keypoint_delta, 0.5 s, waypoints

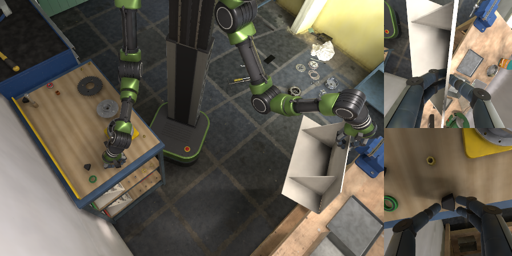R -302 1279 417, 0 100 0, 82 0 57, 28, tips 0 -22 144, 12 23 146, -12 23 146. L 645 832 367, 21 97 -9, 89 -23 -39, 0, tips 0 6 145, 12 -7 146, -12 -8 146. Base. Camera 2176, 6 89 45, 100 -7 0

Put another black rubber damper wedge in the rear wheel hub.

R500509500496500497503500502t500499501i500499501m500499501 L500499500t500478487i500521488m500521488 B500500500
